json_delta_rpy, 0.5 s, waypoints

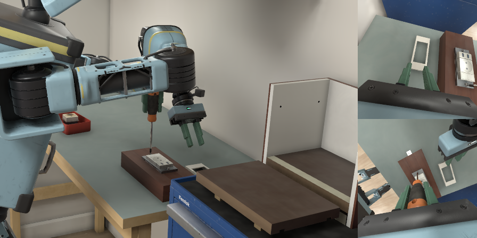R 410 62 210, 0 -1 -100, 100 -4 0, 33. L 561 77 85, 11 -63 -77, -98 -18 0, 30. Base. Camera -88 -1563 728, 32 90 -31, 95 -32 5

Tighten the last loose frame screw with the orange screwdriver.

{"right": {"position": {"x": -2.1, "y": -1.2, "z": 0.0}, "rotation": {"roll": 0.0, "pitch": 0.0, "yaw": 68.2}, "grip": 0.00}, "left": {"position": {"x": 0.1, "y": 0.2, "z": 0.3}}}
